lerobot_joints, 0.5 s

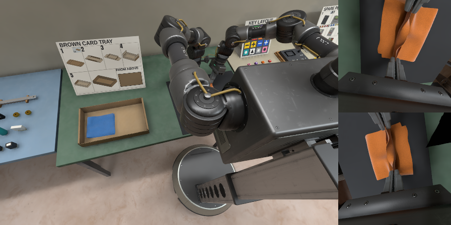R joints 84 3 -119 70 -53 26 68, 501 -24 825, -30 24 -92, 95 8 -29, 3. L joints 85 6 -119 73 -65 20 73, 495 98 824, -29 -3 -96, -95 -8 29, 2. Torso joints 775. Base. Camera -106 390 1606, 47 -12 -88, -17 -98 4
{"right_j1.pos": 84.0, "right_j2.pos": 3.4, "right_j3.pos": -118.8, "right_j4.pos": 69.6, "right_j5.pos": -53.3, "right_j6.pos": 25.6, "right_j7.pos": 68.3, "right_grip.pos": 2, "left_j1.pos": 85.2, "left_j2.pos": 5.9, "left_j3.pos": -118.9, "left_j4.pos": 73.4, "left_j5.pos": -64.9, "left_j6.pos": 19.6, "left_j7.pos": 73.3, "left_grip.pos": 2, "t1.pos": 774.8, "forward.pos": 0.0, "left.pos": 0.0, "turn_left.pos": 0.0}

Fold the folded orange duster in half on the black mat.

{"right_j1.pos": 83.1, "right_j2.pos": 2.2, "right_j3.pos": -120.0, "right_j4.pos": 65.6, "right_j5.pos": -52.9, "right_j6.pos": 27.3, "right_j7.pos": 66.3, "right_grip.pos": 0, "left_j1.pos": 83.8, "left_j2.pos": 4.0, "left_j3.pos": -120.2, "left_j4.pos": 68.5, "left_j5.pos": -64.4, "left_j6.pos": 21.3, "left_j7.pos": 70.9, "left_grip.pos": 2, "t1.pos": 774.8, "forward.pos": -0.1, "left.pos": 0.0, "turn_left.pos": 0.0}
